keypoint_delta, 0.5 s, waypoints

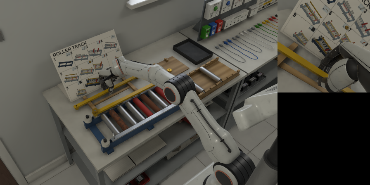R -183 1074 1128, 1 100 2, -60 -1 80, 18, tips 20 47 176, 33 86 177, 8 86 177, -15 61 80, -31 60 73. Base. Camera 1106, 0 70 72, 100 0 0

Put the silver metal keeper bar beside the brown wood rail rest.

R500500501513500482488501514t501489500i501510501m501509500r500498506l502496510 B500500500
